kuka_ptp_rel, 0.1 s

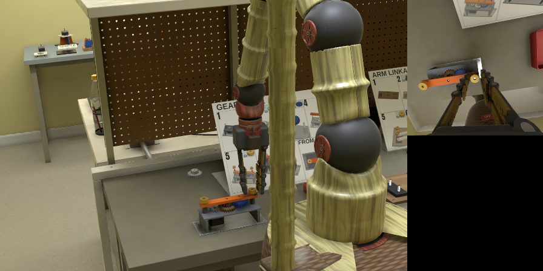R joints 2 16 20 122 0 23 -167, 452 -15 103, -1 0 -100, -26 -97 0, 30. Torso joints 245. Base. Camera -763 663 783, 86 -38 -35, -42 -91 -5

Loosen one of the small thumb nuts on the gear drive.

GRIP(32.9)
